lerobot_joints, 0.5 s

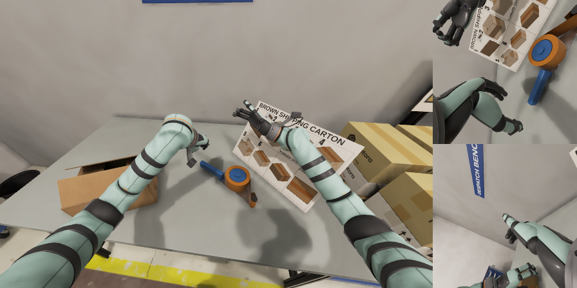R joints 46 35 -17 88 137 -45 55, 573 -73 327, -25 89 37, 93 32 -15, 0, tips 54 81 67, 19 68 88, 4 71 93. L joints 57 22 -26 105 65 -117 36, 559 75 179, 26 30 -92, -71 71 2, 55, tips 13 -6 105, 18 -73 105, 3 -73 105. Torso joints 233. Base. Head 0 33. Camera 156 -1 566, 76 0 -66, 0 -100 0
{"right_j1.pos": 46.5, "right_j2.pos": 34.5, "right_j3.pos": -17.4, "right_j4.pos": 88.4, "right_j5.pos": 137.4, "right_j6.pos": -45.3, "right_j7.pos": 54.8, "right_grip.pos": 0, "right_thumb_x.pos": 53.8, "right_thumb_y.pos": 80.8, "right_thumb_z.pos": 67.3, "right_index_x.pos": 19.5, "right_index_y.pos": 67.6, "right_index_z.pos": 88.5, "right_middle_x.pos": 3.7, "right_middle_y.pos": 70.7, "right_middle_z.pos": 93.4, "left_j1.pos": 56.8, "left_j2.pos": 22.0, "left_j3.pos": -26.3, "left_j4.pos": 104.8, "left_j5.pos": 65.4, "left_j6.pos": -117.5, "left_j7.pos": 35.8, "left_grip.pos": 68, "left_thumb_x.pos": 12.7, "left_thumb_y.pos": -5.9, "left_thumb_z.pos": 104.8, "left_index_x.pos": 17.5, "left_index_y.pos": -73.1, "left_index_z.pos": 104.9, "left_middle_x.pos": 3.5, "left_middle_y.pos": -73.0, "left_middle_z.pos": 105.4, "t1.pos": 232.9, "forward.pos": 0.0, "left.pos": 0.0, "turn_left.pos": 0.0, "pan.pos": 0.0, "tilt.pos": 32.9}

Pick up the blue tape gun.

{"right_j1.pos": 46.5, "right_j2.pos": 34.6, "right_j3.pos": -17.4, "right_j4.pos": 88.5, "right_j5.pos": 137.3, "right_j6.pos": -45.3, "right_j7.pos": 54.8, "right_grip.pos": 0, "right_thumb_x.pos": 53.4, "right_thumb_y.pos": 81.0, "right_thumb_z.pos": 66.8, "right_index_x.pos": 19.9, "right_index_y.pos": 68.1, "right_index_z.pos": 88.1, "right_middle_x.pos": 3.7, "right_middle_y.pos": 70.5, "right_middle_z.pos": 93.3, "left_j1.pos": 56.2, "left_j2.pos": 14.4, "left_j3.pos": -36.4, "left_j4.pos": 86.8, "left_j5.pos": 41.3, "left_j6.pos": -97.9, "left_j7.pos": 36.8, "left_grip.pos": 68, "left_thumb_x.pos": 12.7, "left_thumb_y.pos": -5.6, "left_thumb_z.pos": 104.8, "left_index_x.pos": 17.5, "left_index_y.pos": -73.1, "left_index_z.pos": 104.9, "left_middle_x.pos": 3.4, "left_middle_y.pos": -73.2, "left_middle_z.pos": 105.3, "t1.pos": 233.0, "forward.pos": 0.0, "left.pos": 0.0, "turn_left.pos": 0.0, "pan.pos": 0.1, "tilt.pos": 32.9}
